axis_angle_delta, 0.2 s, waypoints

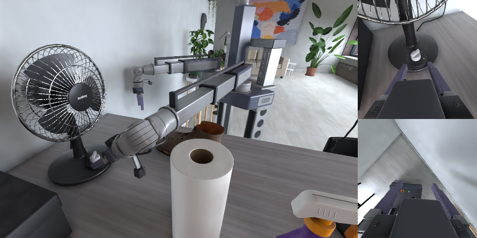R 626 -132 881, 0 0 -100, 0 -100 0, 80. L 888 463 966, 43 -64 -64, -83 -56 0, 56. Camera 852 955 1336, -38 -80 -46, -90 43 0

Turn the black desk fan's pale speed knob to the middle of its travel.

right position: 0.0 0.0 0.0; rotation: 0.48 -0.87 -0.11 0.1
left position: -3.5 2.2 0.0; rotation: -0.47 -0.40 0.78 0.1
